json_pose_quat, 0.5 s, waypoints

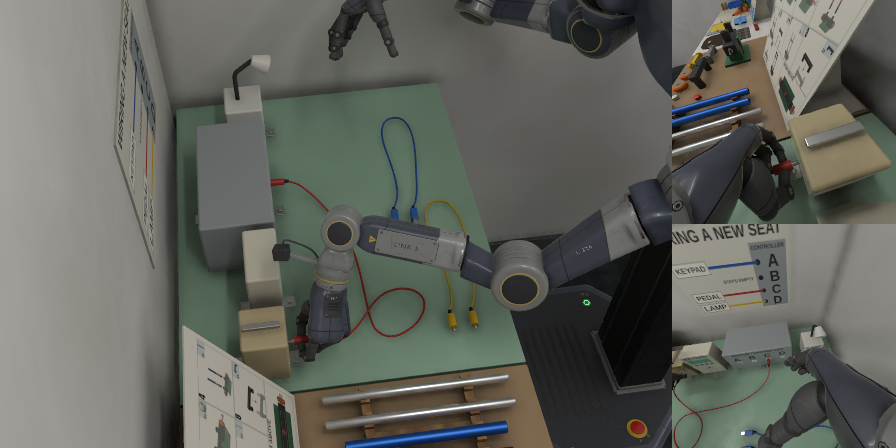R 517 -259 321, 5 61 -79, 88 -41 -26, 96, tips 15 -12 123, 21 106 124, 4 106 125, -13 107 122, -28 104 102. L 697 179 44, 40 -13 -91, 7 -98 17, 2, tips 16 -35 106, 20 -57 108, 7 -45 63, -10 -43 56, -22 -42 51. Base. Camera 718 953 1306, -7 -63 -77, -99 14 -2
{"right": {"position": [0.517, -0.259, 0.321], "rotation": [0.264, -0.819, -0.476, -0.184], "gripper": 0.096, "thumb": [0.015, -0.012, 0.123], "index": [0.021, 0.106, 0.124], "middle": [0.004, 0.106, 0.125], "ring": [-0.013, 0.107, 0.122], "little": [-0.028, 0.104, 0.102]}, "left": {"position": [0.697, 0.179, 0.044], "rotation": [0.078, 0.975, 0.052, 0.203], "gripper": 0.002, "thumb": [0.016, -0.035, 0.106], "index": [0.020, -0.057, 0.108], "middle": [0.007, -0.045, 0.063], "ring": [-0.010, -0.043, 0.056], "little": [-0.022, -0.042, 0.051]}, "base": [0.000, 0.000, 0.000]}

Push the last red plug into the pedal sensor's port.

{"right": {"position": [0.517, -0.259, 0.320]}, "left": {"position": [0.715, 0.177, 0.046], "rotation": [0.079, 0.974, 0.049, 0.205], "gripper": 0.000, "thumb": [0.020, -0.053, 0.096], "index": [0.023, -0.038, 0.095], "ring": [-0.010, -0.043, 0.055]}, "base": [0.000, 0.000, -0.001]}
